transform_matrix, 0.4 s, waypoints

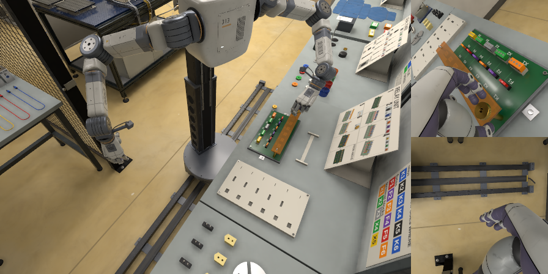R 62 -582 102, -66 24 -71, 67 -24 -70, 96, tips 15 -12 123, 21 106 124, 4 106 125, -13 107 122, -28 104 102. L 397 253 83, -1 0 -100, -9 100 0, 37, tips 15 -21 124, 24 -73 125, 6 -72 125, -10 -40 65, -22 -40 58. Base. Camera 786 -628 910, -51 37 -78, 60 80 -2
right matrix: 0.342 0.668 -0.661 0.062 0.940 -0.241 0.243 -0.582 0.003 -0.704 -0.710 0.102; gripper: 0.096; thumb: 0.015 -0.012 0.123; index: 0.021 0.106 0.124; middle: 0.004 0.106 0.125; ring: -0.013 0.107 0.122; little: -0.028 0.104 0.102
left matrix: -0.996 -0.089 -0.007 0.397 -0.089 0.996 0.002 0.253 0.007 0.003 -1.000 0.083; gripper: 0.037; thumb: 0.015 -0.021 0.124; index: 0.024 -0.073 0.125; middle: 0.006 -0.072 0.125; ring: -0.010 -0.040 0.065; little: -0.022 -0.040 0.058
base: 0.000 0.000 0.000

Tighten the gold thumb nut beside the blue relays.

right matrix: 0.342 0.667 -0.662 0.062 0.940 -0.241 0.243 -0.582 0.003 -0.705 -0.709 0.101
left matrix: -0.793 -0.609 -0.003 0.396 -0.609 0.793 -0.002 0.253 0.004 0.000 -1.000 0.083; gripper: 0.036; index: 0.024 -0.072 0.126; ring: -0.010 -0.040 0.066
